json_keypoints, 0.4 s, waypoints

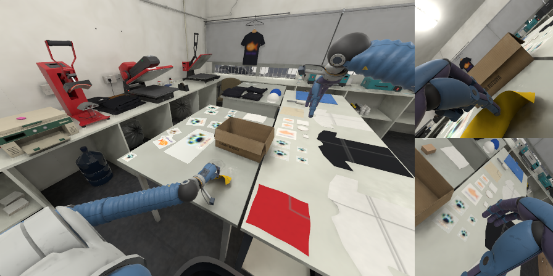R 781 -61 428, 0 0 -100, 100 0 0, 116, tips 15 -27 139, 23 111 142, 6 111 142, -11 112 137. L 564 258 66, 67 -7 -74, -74 8 -67, 0, tips 17 -33 144, 15 -48 142, 7 -38 70, -9 -36 58. Camera 78 46 648, 73 41 -54, 49 -87 -1
{"right": {"points": [781.4, -60.4, 548.2, 713.0, -61.0, 428.3, 849.2, -60.9, 428.0], "thumb": [15.0, -27.0, 138.7], "index": [23.0, 110.7, 142.2], "middle": [6.1, 111.0, 142.1], "ring": [-10.6, 111.5, 137.5]}, "left": {"points": [483.5, 265.9, 155.3, 556.3, 258.5, 59.7, 571.0, 256.9, 73.1], "thumb": [16.7, -33.2, 143.8], "index": [14.9, -47.7, 142.3], "middle": [6.6, -38.0, 69.7], "ring": [-8.7, -35.6, 57.7]}}

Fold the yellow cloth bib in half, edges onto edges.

{"right": {"points": [780.7, -61.4, 548.4, 712.4, -61.5, 428.5, 848.6, -61.5, 428.3]}, "left": {"points": [483.7, 266.1, 155.5, 556.4, 258.7, 59.8, 571.1, 257.1, 73.2], "thumb": [17.4, -67.2, 137.1], "index": [20.6, -18.7, 125.4], "middle": [7.2, -38.4, 67.8]}}
